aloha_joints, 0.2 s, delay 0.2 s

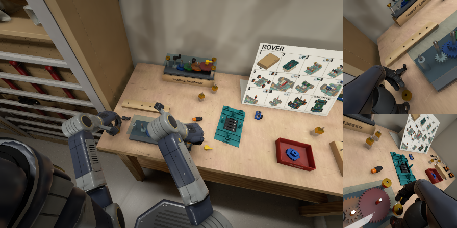R joints -75 27 34 85 -54 -105 81, 404 8 82, 0 0 -100, 61 -79 0, 34, tips 15 22 125, 24 71 125, 6 72 126, -10 40 66, -21 39 60. L joints 92 -2 -56 104 21 -73 -37, 412 346 33, 0 0 -100, -100 1 0, 34, tips 15 -23 125, 24 -71 125, 6 -72 126, -10 -40 66, -22 -39 60. Torso joints 654. Base. Head 12 55. Camera 103 17 684, 56 12 -82, 21 -98 0
[1.604, -0.028, -0.980, 1.810, 0.359, -1.267, -0.654, 0.35, 0.015, -0.023, 0.125, 0.024, -0.071, 0.125, 0.006, -0.072, 0.126, -0.010, -0.040, 0.066, -0.022, -0.039, 0.060, -1.309, 0.478, 0.590, 1.483, -0.941, -1.830, 1.405, 0.35, 0.015, 0.022, 0.125, 0.024, 0.071, 0.125, 0.006, 0.072, 0.126, -0.010, 0.040, 0.066, -0.021, 0.039, 0.060, 0.654, 0.000, 0.000, 0.000, 0.209, 0.961]

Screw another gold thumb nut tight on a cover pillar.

[1.603, -0.024, -0.981, 1.807, 0.362, -1.266, -0.651, 0.35, 0.015, -0.023, 0.125, 0.024, -0.071, 0.125, 0.006, -0.071, 0.126, -0.010, -0.040, 0.066, -0.021, -0.039, 0.060, -1.264, 0.176, 0.529, 1.810, -0.534, -1.482, 0.709, 0.35, 0.015, 0.022, 0.125, 0.024, 0.071, 0.125, 0.006, 0.072, 0.126, -0.010, 0.041, 0.066, -0.021, 0.039, 0.060, 0.654, 0.000, 0.000, 0.000, 0.208, 0.959]
